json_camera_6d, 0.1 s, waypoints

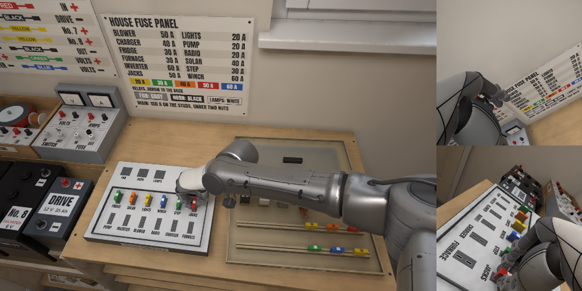R -69 161 727, -1 64 77, -99 -13 9, 1, tips 17 40 134, 25 56 136, 7 58 135, -11 46 60. L -244 -268 358, 3 65 76, -2 76 -65, 104, tips 9 10 133, 25 -112 135, 7 -113 135, -11 -113 131. Base. Camera 711, -3 -65 -76
{"right": {"position": [-0.069, 0.161, 0.727], "rotation": [-0.161, 0.754, -0.636, -0.987, -0.131, 0.094], "gripper": 0.001, "thumb": [0.017, 0.040, 0.134], "index": [0.025, 0.056, 0.136], "middle": [0.007, 0.058, 0.135], "ring": [-0.011, 0.046, 0.060]}, "left": {"position": [-0.244, -0.268, 0.358], "rotation": [0.999, -0.001, -0.037, -0.023, 0.760, -0.649], "gripper": 0.104, "thumb": [0.009, 0.010, 0.133], "index": [0.025, -0.112, 0.135], "middle": [0.007, -0.113, 0.135], "ring": [-0.011, -0.113, 0.131]}, "base": [0.000, 0.000, 0.000]}

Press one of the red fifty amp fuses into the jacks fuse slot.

{"right": {"position": [-0.069, 0.167, 0.734], "rotation": [-0.157, 0.750, -0.642, -0.987, -0.129, 0.091], "gripper": 0.000, "thumb": [0.016, 0.070, 0.121], "index": [0.022, 0.041, 0.129], "middle": [0.006, 0.045, 0.128], "ring": [-0.011, 0.045, 0.061]}, "left": {"position": [-0.243, -0.268, 0.359], "rotation": [0.999, -0.001, -0.037, -0.023, 0.760, -0.649], "gripper": 0.104, "thumb": [0.009, 0.010, 0.133], "index": [0.025, -0.112, 0.135], "middle": [0.007, -0.113, 0.135], "ring": [-0.011, -0.113, 0.131]}, "base": [0.000, 0.001, 0.000]}
